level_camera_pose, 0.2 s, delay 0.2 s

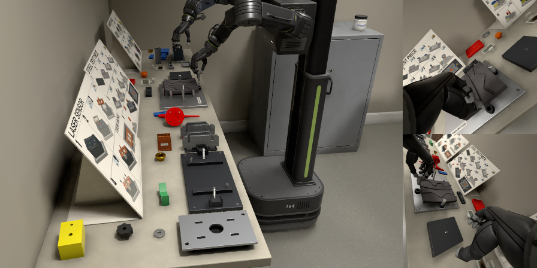R -93 484 1893, 6 100 -7, -73 0 -68, 53, tips 12 7 104, 18 72 105, 3 72 105, -10 72 102, -24 74 92. L -13 543 1645, -1 100 0, 99 1 13, 8, tips 13 -28 104, 17 -51 105, 3 -47 105, -10 -43 102, -24 -44 92. Base. Camera 644, 0 47 88, 100 0 0
R477621723506600493427500432053t500500500i500500500m500500500r500500500l500500500 L497636661499600500599501513008t500500500i500500500m500500500r500500500l500500500 B500500500

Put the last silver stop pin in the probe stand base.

Rt500501500i500499500 L497641661500600500599500513000t501485494i500511496m500505498
